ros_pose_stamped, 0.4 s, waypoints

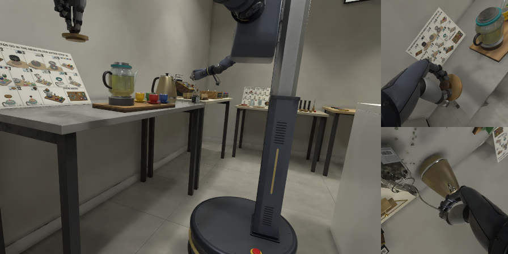R 502 -556 1005, 74 -67 -5, 60 70 -39, 0, tips 14 42 124, 24 53 125, 6 54 125, -10 43 56, -22 42 51. L 550 483 1087, 0 0 -100, -90 43 0, 20, tips 15 -29 124, 23 -63 124, 7 -65 125, -10 -43 56, -22 -41 51. Base. Camera -29 1023 931, 31 -93 -19, -94 -33 7
right_pose: {position: {x: 0.5017, y: -0.5557, z: 1.0049}, orientation: {x: 0.119, y: 0.714, z: -0.369, w: 0.583}}
right_gripper: {position: 0.0000}
right_thumb: {thumb_x: 0.0140, thumb_y: 0.0417, thumb_z: 0.1242}
right_index: {index_x: 0.0237, index_y: 0.0527, index_z: 0.1247}
right_middle: {middle_x: 0.0064, middle_y: 0.0537, middle_z: 0.1250}
right_ring: {ring_x: -0.0100, ring_y: 0.0431, ring_z: 0.0562}
right_little: {little_x: -0.0218, little_y: 0.0417, little_z: 0.0507}
left_pose: {position: {x: 0.5500, y: 0.4832, z: 1.0869}, orientation: {x: 0.533, y: -0.846, z: -0.001, w: 0.001}}
left_gripper: {position: 0.0200}
left_thumb: {thumb_x: 0.0149, thumb_y: -0.0288, thumb_z: 0.1243}
left_index: {index_x: 0.0233, index_y: -0.0628, index_z: 0.1244}
left_middle: {middle_x: 0.0068, middle_y: -0.0647, middle_z: 0.1251}
left_ring: {ring_x: -0.0099, ring_y: -0.0429, ring_z: 0.0556}
left_little: {little_x: -0.0217, little_y: -0.0414, little_z: 0.0507}
base: {forward: 0.0000, left: 0.0000, turn_left: 0.000}

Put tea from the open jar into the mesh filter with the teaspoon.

right_pose: {position: {x: 0.5020, y: -0.5567, z: 0.9797}, orientation: {x: 0.122, y: 0.713, z: -0.366, w: 0.586}}
right_thumb: {thumb_x: 0.0166, thumb_y: 0.0581, thumb_z: 0.1175}
right_index: {index_x: 0.0211, index_y: 0.0444, index_z: 0.1209}
right_middle: {middle_x: 0.0057, middle_y: 0.0461, middle_z: 0.1213}
right_ring: {ring_x: -0.0101, ring_y: 0.0433, ring_z: 0.0561}
right_little: {little_x: -0.0214, little_y: 0.0417, little_z: 0.0506}
left_pose: {position: {x: 0.5501, y: 0.4831, z: 1.0871}, orientation: {x: 0.533, y: -0.846, z: -0.001, w: 0.001}}
left_gripper: {position: 0.0050}
left_thumb: {thumb_x: 0.0160, thumb_y: -0.0477, thumb_z: 0.1183}
left_index: {index_x: 0.0218, index_y: -0.0548, index_z: 0.1216}
left_middle: {middle_x: 0.0065, middle_y: -0.0548, middle_z: 0.1211}
left_ring: {ring_x: -0.0100, ring_y: -0.0431, ring_z: 0.0552}
left_little: {little_x: -0.0213, little_y: -0.0415, little_z: 0.0507}
